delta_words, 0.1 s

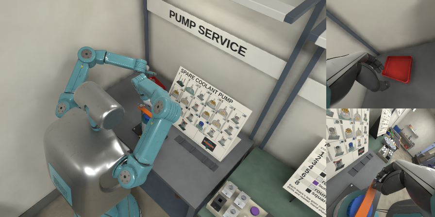R -4 1030 818, 0 100 0, 70 0 -71, 4, tips 22 37 124, 25 58 125, 4 54 124. L -82 1086 1172, 0 100 0, -7 0 -100, 38, tips 15 -20 124, 23 -74 125, 6 -73 125. Base. Camera 1240, 2 76 65, 100 -3 0

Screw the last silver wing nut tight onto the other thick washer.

R right 1 near 3 tipaway 0 open 2t500499500i500500500m499501500 L near 1 open 1t500500500i500500500m500500500
